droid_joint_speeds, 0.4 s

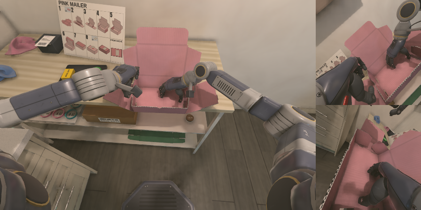R joints 34 63 -83 72 85 -56 -40, 547 -65 16, 1 1 -100, 35 94 1, 78, tips 15 -1 124, 21 93 125, 4 92 124, -13 94 121, -28 95 107. L joints 50 77 -90 119 36 -64 59, 493 97 165, 25 -9 -96, -92 30 -26, 34, tips 15 -13 109, 15 -80 110, 6 -44 75, -10 -40 66, -21 -39 60. Torso joints 585. Base. Head 0 55. Camera 102 1 596, 57 0 -82, 0 -100 0

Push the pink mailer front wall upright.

[0.00, 0.00, 0.00, 0.00, 0.00, 0.00, 0.00, 0.21, 0.000, 0.000, 0.000, 0.000, 0.000, 0.000, 0.000, 0.000, 0.000, 0.000, 0.000, 0.000, 0.000, 0.000, 0.000, -0.47, -0.16, -0.05, -0.07, -0.47, -0.82, 0.76, 0.65, 0.000, 0.000, 0.000, 0.000, 0.000, 0.000, 0.000, 0.000, 0.000, 0.000, 0.000, 0.000, 0.000, 0.000, 0.000, 0.001, 0.000, 0.000, 0.000, 0.00, 0.00]
